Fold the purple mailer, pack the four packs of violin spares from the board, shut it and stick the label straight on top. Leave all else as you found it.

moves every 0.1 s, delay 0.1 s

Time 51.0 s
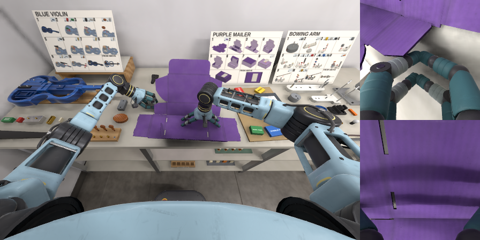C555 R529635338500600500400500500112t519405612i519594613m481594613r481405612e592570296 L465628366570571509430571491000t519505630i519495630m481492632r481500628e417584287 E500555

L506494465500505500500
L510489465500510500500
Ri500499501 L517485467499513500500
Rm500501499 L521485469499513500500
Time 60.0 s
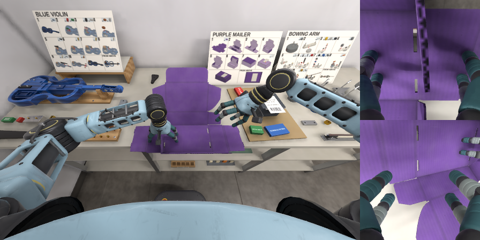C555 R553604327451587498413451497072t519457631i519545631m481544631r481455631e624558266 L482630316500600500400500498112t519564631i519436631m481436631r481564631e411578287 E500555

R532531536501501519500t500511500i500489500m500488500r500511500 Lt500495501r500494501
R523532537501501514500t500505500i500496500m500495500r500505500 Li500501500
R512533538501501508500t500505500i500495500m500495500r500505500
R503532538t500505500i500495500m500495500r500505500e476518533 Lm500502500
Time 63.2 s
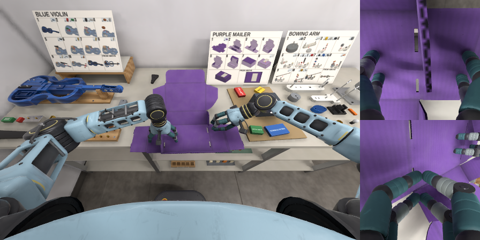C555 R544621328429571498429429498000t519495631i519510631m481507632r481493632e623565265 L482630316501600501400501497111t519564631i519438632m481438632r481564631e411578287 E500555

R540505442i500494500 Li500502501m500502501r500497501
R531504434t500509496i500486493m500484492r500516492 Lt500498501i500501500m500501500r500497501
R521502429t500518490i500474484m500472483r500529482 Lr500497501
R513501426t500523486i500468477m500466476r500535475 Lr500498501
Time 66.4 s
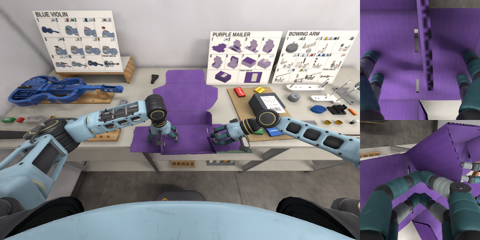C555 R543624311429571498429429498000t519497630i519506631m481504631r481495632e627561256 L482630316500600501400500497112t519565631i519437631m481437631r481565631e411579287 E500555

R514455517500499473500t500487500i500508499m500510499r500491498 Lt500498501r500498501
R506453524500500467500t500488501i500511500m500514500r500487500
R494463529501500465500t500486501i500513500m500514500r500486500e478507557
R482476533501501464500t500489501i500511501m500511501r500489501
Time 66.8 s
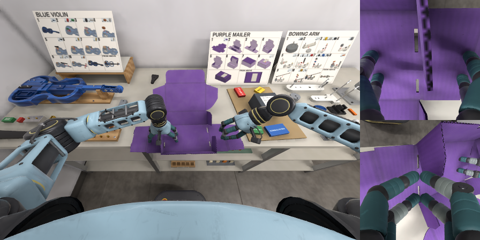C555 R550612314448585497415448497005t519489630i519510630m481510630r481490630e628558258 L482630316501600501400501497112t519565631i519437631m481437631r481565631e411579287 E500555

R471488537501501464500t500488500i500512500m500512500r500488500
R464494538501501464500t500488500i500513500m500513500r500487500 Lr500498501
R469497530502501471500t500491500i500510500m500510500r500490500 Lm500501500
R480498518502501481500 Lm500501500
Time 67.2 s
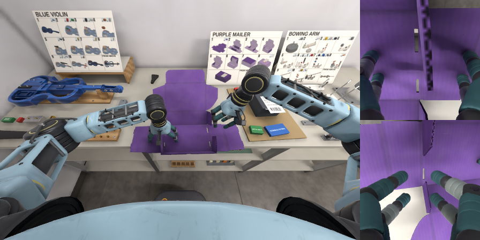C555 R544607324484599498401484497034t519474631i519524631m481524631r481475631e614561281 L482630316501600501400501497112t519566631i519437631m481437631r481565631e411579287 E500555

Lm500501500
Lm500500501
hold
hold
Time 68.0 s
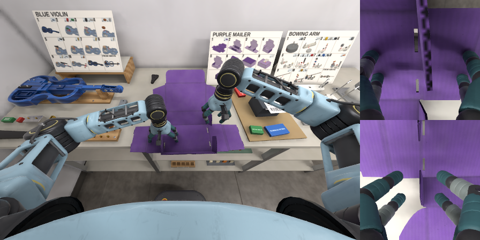C555 R540608329500600500400500496043t519470631i519530631m481530631r481471631e604561290 L482630316501600501400501497112t519565631i519436631m481436632r481565631e411579287 E500555

R499543505t500510500i500491500m500490500r500510500
R499533501t500512500i500490501m500489501r500511501
Rt500511500i500491501m500491501r500508501
Rt500502499i500496499m500496499r500504499
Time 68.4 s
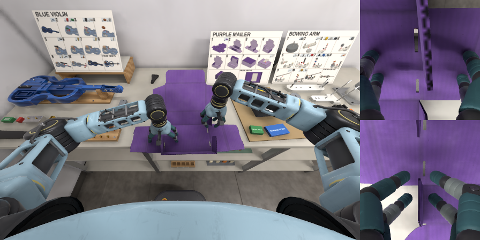C555 R539620331500600500400500495022t519481631i519520631m481519631r481482631e603566290 L482630315500600501400500497112t519565631i519436631m481436631r481565631e411579287 E500555

Rt500506498i500490497m500490497r500511496
Rt500501500i500498500m500498499r500503499 Li500501500
Rt500506499i500493498m500492498r500508498
Rt500508498i500489496m500489496r500511496
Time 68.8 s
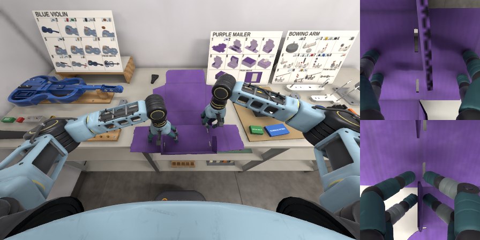C555 R539621331500600500400500495010t519486630i519513629m481512629r481489629e603567290 L482630315500600501400500497112t519565631i519436631m481436631r481565631e411579287 E500555

Rt500499501i500500501m500501501r500499501
Rt500502500i500496499m500496499r500504499
Rt500500502i500502503m500506502r500494502
Rm500505502
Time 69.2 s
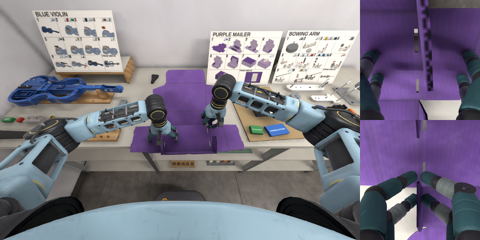C555 R539621331500600500400500495002t519490630i519508629m481509629r481492629e603567290 L482630315500600501400500497112t519565631i519436631m481436631r481565631e411579287 E500555

Rt500502501i500500502m500505502r500495502
Rt500504500i500498501
Ri500497501
Rt500504500i500496500
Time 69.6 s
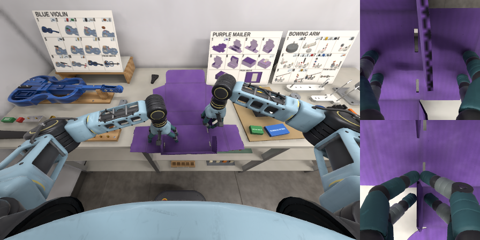C555 R539621331500600500400500495000t519493631i519508631m481514631r481487631e603567290 L482630315500600501400500497112t519565631i519436631m481436631r481565631e411579287 E500555

Rt500502499i500496498m500495498r500505498
R499502496t500502500i500497500m500496500r500505500
R498503492t500502500m500496500
R498505488m500497501r500503501
R499506487m500496500r500504500 L499509499t500496501i500503501m500504501r500494501
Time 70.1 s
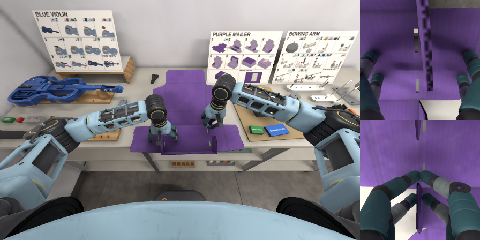C555 R539621330500600500400500495000t519494632i519507632m481510631r481491631e603567289 L482630315500600501400500497112t519565631i519436631m481436631r481565631e411579287 E500555

R499508488i500497499m500496500r500505500 L499502498499500500500t500492502i500510503m500510503r500488503
R500508489t500503498i500496498m500499499r500502499 L499494497499499500500t500487503i500518504m500518504r500480504
R499509490t500507497i500489495m500493497r500508496 L498487497t500484503i500522504m500523504r500476504
R499508491t500511494i500483491m500486493r500514492 L498482496500499500500t500487503i500520503m500521503r500479503
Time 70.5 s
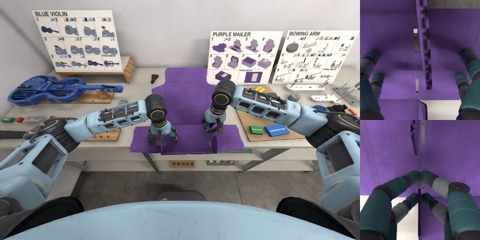C555 R539623325500600500400500495000t519494632i519507632m481509631r481492632e605568287 L482629315500600500400500497105t519561632i519440632m481440632r481560632e411578286 E500555

R499506492t500513493i500480489m500483491r500517491 L498480495t500491500i500514500m500514500r500486500
L498482495t500496499i500505499m500505499r500495499
R500502497t500512494 L498488496t500506497i500490496m500489496r500510496
Rm500484492 Lt500496498i500499497m500498497r500500497
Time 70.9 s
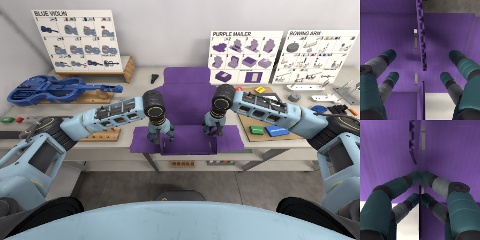C555 R539625323500600500400500495000t519495631i519506632m481507630r481494630e606568286 L482624313500600500400500496070t519546633i519460634m481461634r481539634e410577286 E500555

Lt500494498i500503497m500502497r500497497
Lt500491499i500508499m500507499r500491499
Lt500489499i500511499m500510499r500489499
Lt500488500i500512500m500512500r500488500
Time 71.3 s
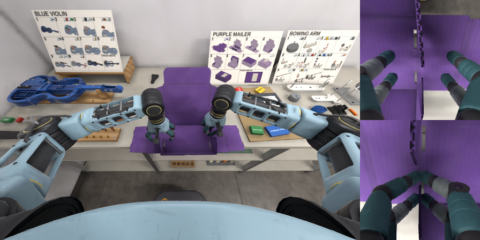C555 R539625323500600500400500495000t519495631i519506632m481507630r481494630e606568286 L481622313500600500400500496069t519544631i519459631m481458632r481540631e410576287 E500555

Lt500488500i500512500m500512500r500488500
Lt500488500i500512500m500512500r500488500
Lt500488500i500512500m500512500r500488500
Lt500488500i500512500m500513500r500488500
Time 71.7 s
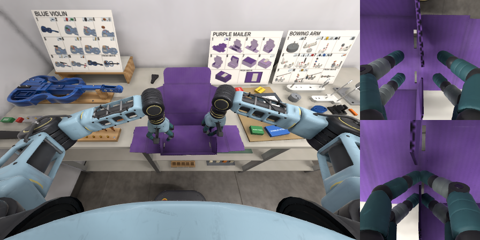C555 R539625323500600500400500495000t519495631i519506632m481507630r481494630e606568286 L481622313500600500400500496040t519529631i519473631m481471631r481526631e410576287 E500555

Lt500489500i500510500m500512500r500495500
Lt500495500i500505500m500506500r500495500
Lt500498500r500499500
Lt500496498i500507497m500508497r500491497
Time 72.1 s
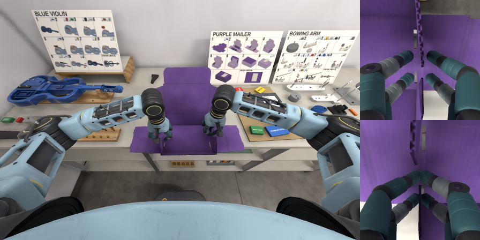C555 R539626323500600500400500495000t519495631i519506632m481507630r481494630e606568286 L481622313500600500400500496017t519516631i519484631m481483631r481516631e410576287 E500555

Lt500499500i500501500m500502500r500499500
Lt500496499i500507498m500507498r500494498
Lt500493498i500511496m500511496r500490496
Lt500497501i500502501m500503501r500498501
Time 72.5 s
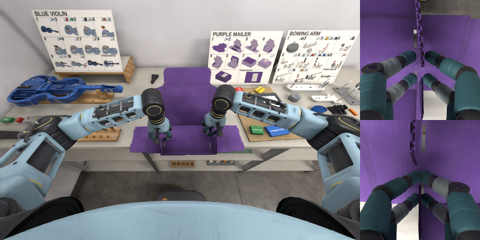C555 R539626323500600500400500495000t519495631i519506632m481507630r481494630e606568286 L481622313500600500400500496010t519514630i519488630m481488630r481512630e410576287 E500555

Lt500498502i500501502m500502502r500499502
Lt500502501i500498501m500498501r500503501
Lt500497498i500506497m500506497r500495497
Lt500490495i500515493m500515492r500485493
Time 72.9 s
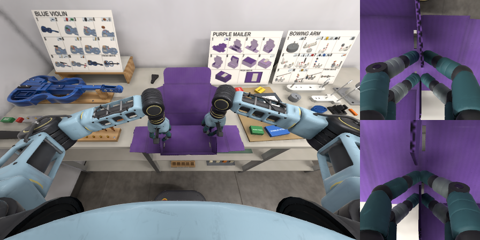C555 R539626323500600500400500495000t519495631i519506632m481507630r481494630e606569286 L481622313500600500400500496003t519511631i519491630m481493631r481509630e410576287 E500555

Lt500491497i500512496m500512495r500488496
Li500509497
Rt500505497i500489493m500491495r500508495
Rt500492499i500505498m500505499r500494499 Lt500492497i500511495m500511495r500489495
Rt500484500i500516500m500514501r500485501 Lt500491496i500513494m500513494r500487494
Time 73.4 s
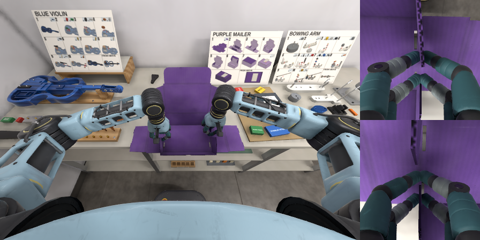C555 R539626323500600500400500495000t519495631i519506631m481507630r481494630e606569286 L481622313500600500400500496000t519508630i519494630m481495630r481506630e410576287 E500555

Rt500483500i500517500m500516501r500483501 Lt500490495i500515492m500513493r500486493
Rt500488501
Ri500507500r500494500
Rm500502500
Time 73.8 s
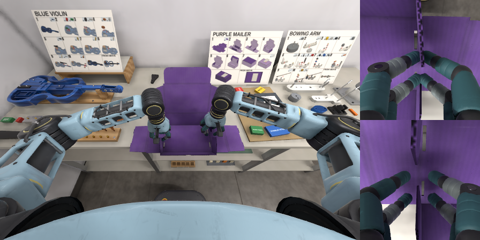C555 R539626323500600500400500495026t519478631i519520631m481521631r481479631e606569286 L481622313500600500400500496000t519508630i519494630m481496630r481506630e410576287 E500555

R500497499t500499500i500502500m500501500r500499500 L500501500
R501485499t500499500 L501504500
R502470499t500498500i500502500m500501500r500498500e504486502 L501507501
R504459500 L501510501
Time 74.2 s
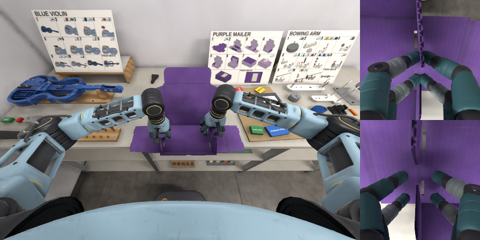C555 R539625323500600500400500495031t519477631i519524631m481524631r481477631e606568286 L481622313500600500400500496000t519508630i519494630m481496630r481506630e410576287 E500555

R506456499500500501500 L501512501
R516465494499500508500 L501515502
R527478488499499517500 L501517503
R541490480498499527500 L502515502
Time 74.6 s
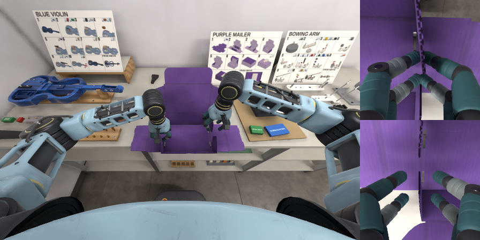C555 R541612323498600500400498495033t519475631i519525631m481524631r481475631e609563286 L482624314500600500400500496000t519508630i519495629m481496629r481505629e411577287 E500555

R550498473499500533500 L502511499500500500500
R552504466499500535500 L502508497
R550509463499500535500 L500508497501500500500
R544517459499500532500 L499507498506500500500t499492497i500511495m500511495r500489494
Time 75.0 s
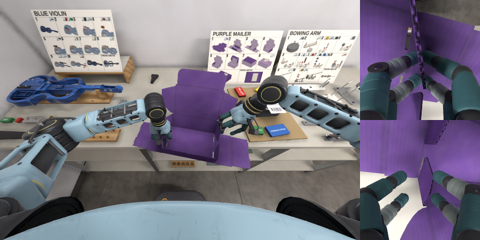C555 R554610315466594498406466495034t519475631i519525631m481524631r481475631e626558261 L482628314500600500400500496000t519508630i519495629m481496629r481506630e410578286 E500555

R539524455499501528500 L499505498511500500500t499490496i500513494m500513493r500487493
R536530451500501525500 L499504497515500500500i500514493m500514492r500485492
R533531451500502523500 L500505497516500500500r500485492e494500496
R524523464500502516500 L500506498512500500500
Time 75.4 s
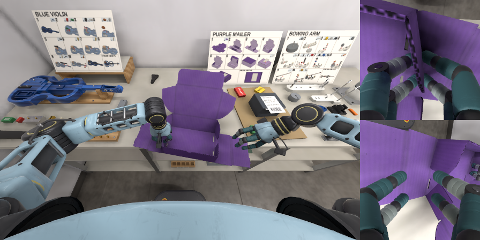C555 R567616302436577496423436495034t519475631i519525631m481524631r481475631e631546239 L482629314500600509400500496000t519508630i519494629m481496630r481507630e410579286 E500555

R513513481500501509500
R504504493
hold
hold
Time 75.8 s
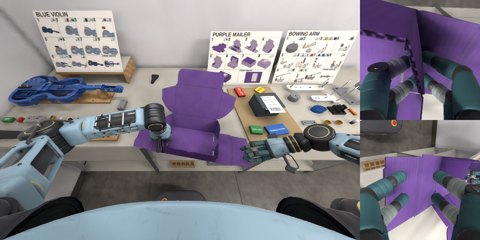C555 R573622293426567497433426497034t519475631i519525631m481524631r481475631e631542234 L482628315499598518400500496000t519508629i519494629m481496629r481507630e409578286 E500555

R499500500
R497493504500500497500t500499500i500501500m500502500r500499500 L500504500t500495499i500507497m500507497r500492497
R494482511500500493500 L500498500t500499500i500499500m500500501r500501500
R492470517500501489500t500498500i500502500m500503500r500498500 L502494500499503500500t500502500i500498500m500498500r500502500
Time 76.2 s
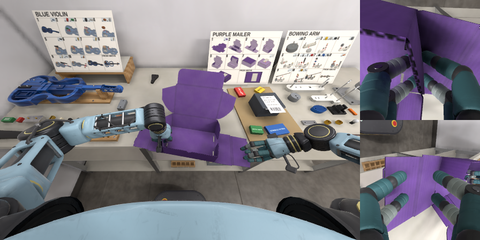C555 R573621293427568497432427497034t519475631i519525631m481525631r481475631e631542234 L482628314499598517400500496000t519508630i519494629m481495630r481507631e409578286 E500555

R490463520500501486500 L505493500495508500500t500504500i500496500m500496500r500504500
R488463521500502485500t500498500i500502500m500502500r500498500 L508493499490513501500t500501499i500500499m500499499r500500499
R485466521500501485500 L511496498486516501500t500502500i500498500m500498500r500502500
R481472521500501485500t500498500i500502500m500502500r500498500 L510498499487515501500t500512501i500488501m500486501r500513500
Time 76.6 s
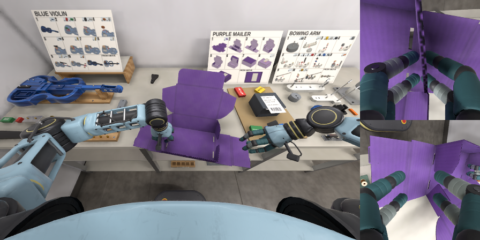C555 R570611299436577497423436497038t519473631i519527631m481527631r481473631e631541233 L484627314500599513400499503004t519511630i519491630m481493630r481510631e410577286 E500555

R477478521500500485500t500499500m500501500 L507500499491510500500t500525502i500475502m500473502r500525501
R474483521501500484500t500499500i500502500m500502500 L504503499495505500500t500512501i500487501m500485501r500513500
R470486521501500484500t500499500m500501500r500499500 L500506499t500516500i500482500m500481500r500517500
R469488521501501484500m500501500r500499500e490529554 L499508499t499521500i500477500m500477500r500522500
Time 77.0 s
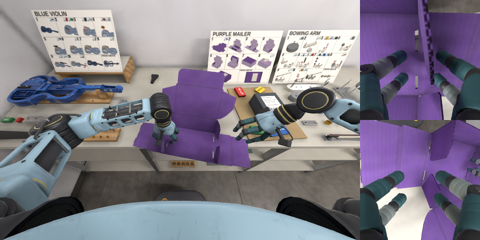C555 R564604305451587497413450497041t519471631i519528631m481529631r481471631e631547242 L486627313500600501401500516038t519529631i519475631m481475632r481526631e414577289 E500555

R468489521501501484500t500499500i500501500m500501500r500499500 L499510499t499533500i500466500m500467500r500533500
R468489521501501483500t500499500i500501500r500498500 L500511499t500528500i500471500m500471500r500529500
R468490520501500483500t500499500i500501500m500501500 L499512499t500516499i500479499m500479499r500520499
R473491517501500486500r500499500 L499513498t500506499i500490499m500483497r500511499
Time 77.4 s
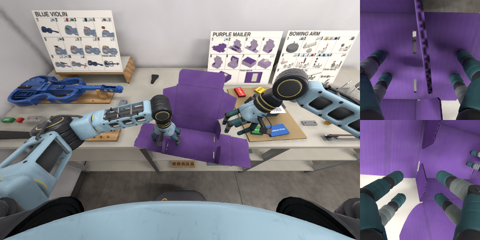C555 R553600313470595498405470497043t519470631i519530631m481530631r481470631e627557260 L487629314501600500401501516102t519561632i519443632m481446633r481557632e414578289 E500555

R483495511501500491500 Lt500502499i500494499m500486497r500507499
L497511499499499500500m500490497
L495511500499496500500t500501500i500496499r500506498
L492511500499493500500t500501500i500495499m500498499r500507498
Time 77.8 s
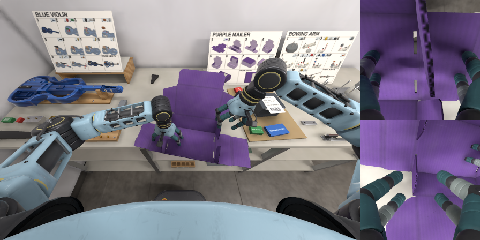C555 R548599317479598499402479497044t519470631i519530631m481530631r481470631e619560274 L487630314500600501401500516110t519564631i519438632m481431630r481561632e414578289 E500555

L490511501499491500500m500504501
R495502503500500498500 L489511501499490500500m500505501
R489508509500500494500 L489510501499490500500m500506502r500506498
R483513514500500490500 L488511500499490499500m500505502
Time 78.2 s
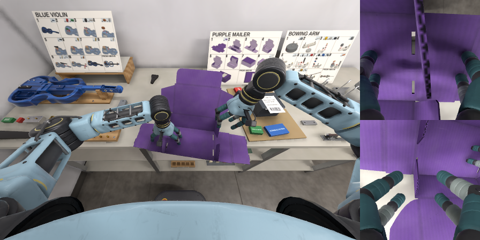C555 R547599318480598499402480497044t519470631i519530631m481530631r481470631e618561274 L485630315499600501400499509112t518564631i519435631m481432630r481563632e413578289 E500555

R480516517500500488500 L487511500499489499500m500505502
R479516518501500488500 L488511500499491499500i500499500m500506502r500507497
R479516517501500488500 L491511499499493499500
R483514514501500490500 Lt501502500m500506502r500508497
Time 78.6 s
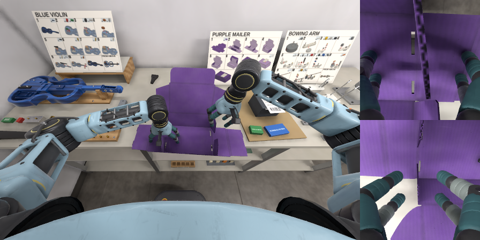C555 R543604322491600499400491497044t519470631i519530631m481530631r481470631e611563283 L483630315499600501400499501112t518564631i519434631m481433630r481563632e411578287 E500555

R489509509501500493500 Li500501500m500506502
R494504504 Lm500506502
Lm500507502
hold
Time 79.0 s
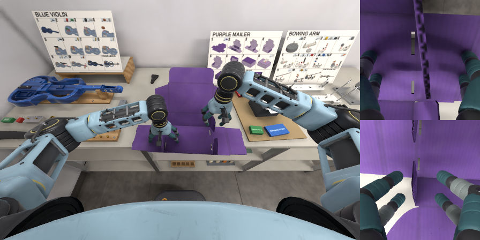C555 R539607326500600500400500497044t519470631i519530631m481530631r481470631e604565289 L482630315499600500400499499112t518564631i519434630m481434630r481568630e411578287 E500555

Li500501501m500508503
L495510499r500497501
Lt502501499i500502501r500495502
R497499500 Lr500495502
Lt502501499m500509503r500495502
Li500503501r500495502
